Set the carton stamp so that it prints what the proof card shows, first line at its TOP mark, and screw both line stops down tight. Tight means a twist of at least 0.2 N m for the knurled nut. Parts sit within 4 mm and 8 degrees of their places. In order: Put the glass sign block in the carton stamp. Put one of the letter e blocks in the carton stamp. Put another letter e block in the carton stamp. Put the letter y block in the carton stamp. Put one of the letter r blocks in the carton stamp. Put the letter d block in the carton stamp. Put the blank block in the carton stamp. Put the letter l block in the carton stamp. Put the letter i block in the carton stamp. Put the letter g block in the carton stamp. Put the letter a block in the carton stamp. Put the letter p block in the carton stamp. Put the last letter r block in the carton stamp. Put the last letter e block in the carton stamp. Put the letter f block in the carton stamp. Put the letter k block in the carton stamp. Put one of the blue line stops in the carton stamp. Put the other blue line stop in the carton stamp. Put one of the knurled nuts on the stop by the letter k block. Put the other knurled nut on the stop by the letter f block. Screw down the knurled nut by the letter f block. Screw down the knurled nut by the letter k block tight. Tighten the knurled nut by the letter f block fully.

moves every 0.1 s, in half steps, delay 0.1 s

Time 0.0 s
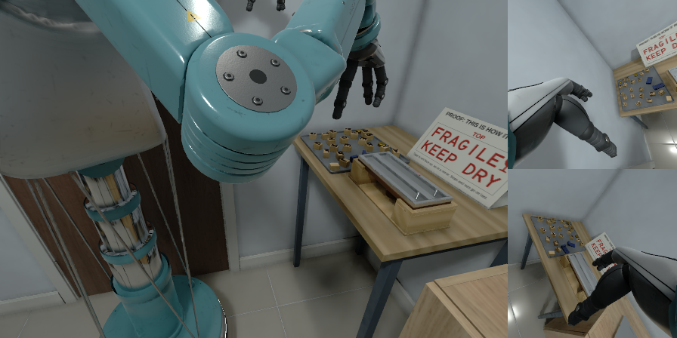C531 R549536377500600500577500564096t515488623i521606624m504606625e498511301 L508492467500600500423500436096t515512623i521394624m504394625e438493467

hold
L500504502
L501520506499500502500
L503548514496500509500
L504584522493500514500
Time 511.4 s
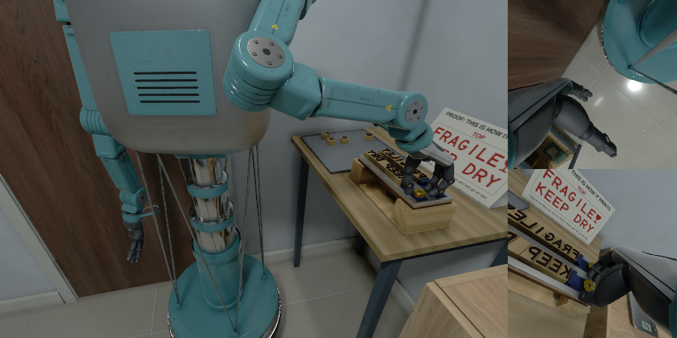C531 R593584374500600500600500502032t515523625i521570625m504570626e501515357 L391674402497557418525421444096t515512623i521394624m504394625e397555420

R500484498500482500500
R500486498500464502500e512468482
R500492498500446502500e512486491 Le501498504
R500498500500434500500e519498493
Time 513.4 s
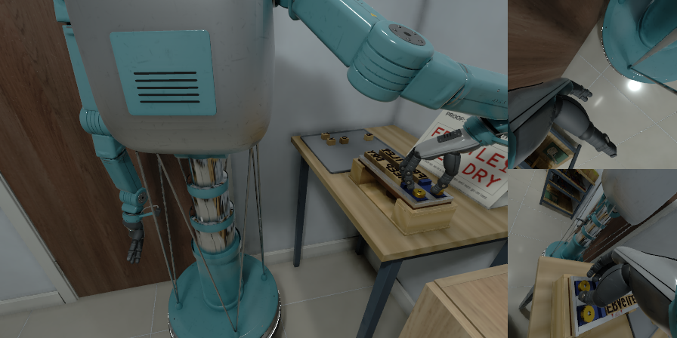C531 R593581372500600500407500538032t515523625i521570625m504570626e551512358 L391674401497557418525421444096t515512623i521394624m504394625e397555420

R502506500500462500500
R502512500498482500500
R500516500
R500516500
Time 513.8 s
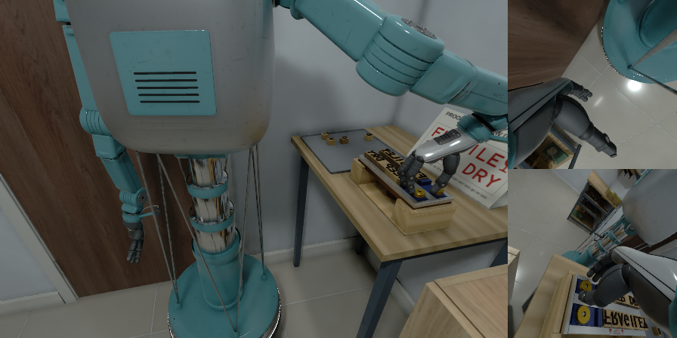C531 R593582372499600499401500515032t515523625i521570625m504570626e555511359 L391674402497557418525421444096t515512623i521394624m504394625e397555420

R500512500
hold
R498502500
hold
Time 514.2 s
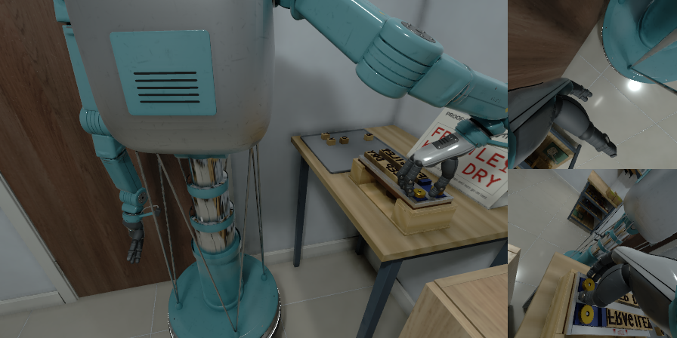C531 R593584372500600499401500515032t515523625i521570625m504570626e555512360 L391674402497557418525421444096t515512623i521394624m504394625e397555420

hold
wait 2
Re507484496
Re513472495
R502500500t500507500i500495500m500494500e513474495 Le500500498
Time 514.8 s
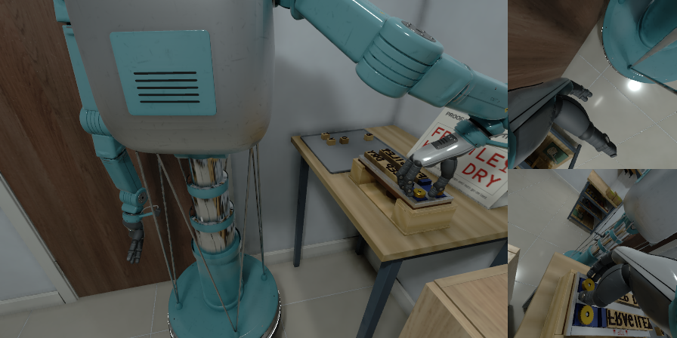C531 R593584372500600499401500515032t515523625i521570625m504570626e555511359 L391674401497557418525421444096t515512623i521394624m504394625e397555420

R502500501
Rt500507500i500495500m500494500
Rt500506500i500495500m500494500
Rt500505500i500495500m500499500
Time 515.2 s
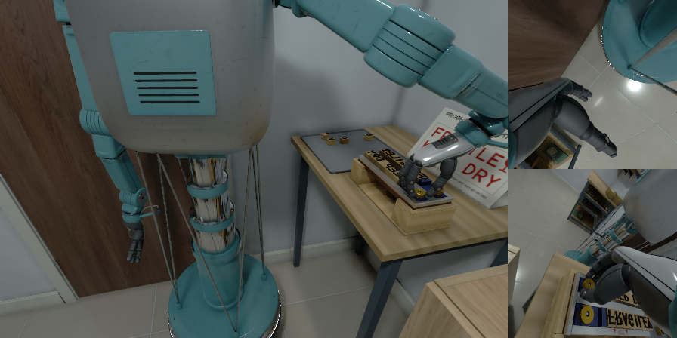C531 R593584372500600499401500515021t515529625i521565625m504565626e557507359 L391674402497557418525421444096t515512623i521394624m504394625e397555420

Rt500502499i500499500m500498499
Rt500507497i500496498m500497498
Rt501513495i500492497m501494497
Rt500511497i500493498
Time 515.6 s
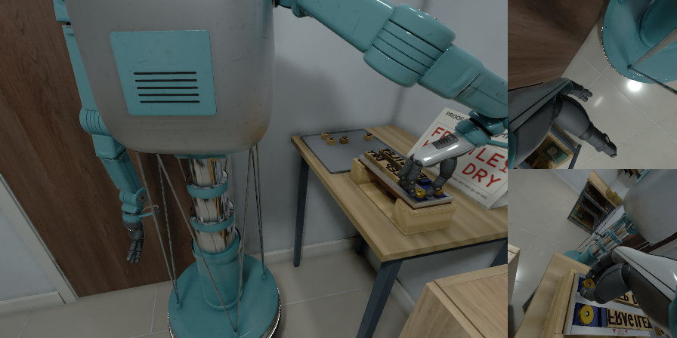C531 R593584372500600499401500515018t516531624i521564625m504564626e557507359 L391674401497557418525421444096t515512623i521394624m504394625e397555420

hold
R500498500500506500500
R500498500500518500500
R500500500500536500500
R500500500500550500500
